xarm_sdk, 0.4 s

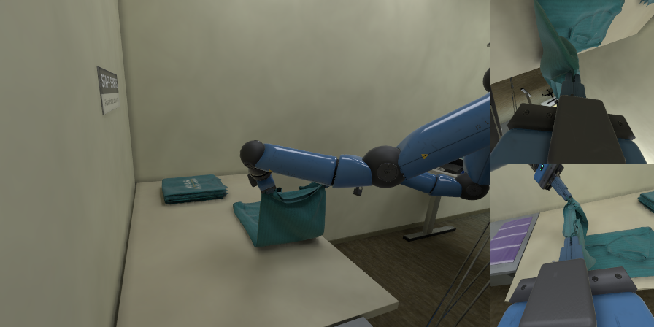R 550 -26 249, 61 75 -26, 78 -63 0, 3. L 697 164 253, 8 -71 -70, 63 -51 59, 4. Base. Camera 356 914 571, 49 -83 -27, -86 -51 3
right.set_servo_cartesian([550.1, -26.0, 248.6, 179.6, -74.9, 51.3])
right.set_gripper_position(25)
left.set_servo_cartesian([697.0, 163.9, 253.2, 139.9, 23.5, 32.2])
left.set_gripper_position(34)
base.move(0.0, 0.0, 0.0)

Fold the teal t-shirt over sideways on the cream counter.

right.set_servo_cartesian([524.6, 2.6, 249.1, 179.4, -74.8, 54.7])
right.set_gripper_position(0)
left.set_servo_cartesian([660.2, 200.0, 253.1, 139.9, 23.9, 35.1])
left.set_gripper_position(0)
base.move(24.5, 1.5, -3.2)
